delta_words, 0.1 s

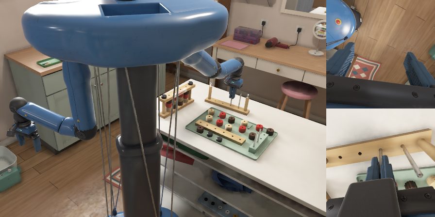R 451 880 1614, 0 100 0, 81 0 -58, 7. L -624 887 1102, 0 100 0, -90 0 43, 94. Base. Camera 1768, 1 52 86, 100 -2 0

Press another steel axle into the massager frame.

R down 1 away 1 tipaway 0 close 7 L right 1 up 1 away 1 tipaway 0 B500500500
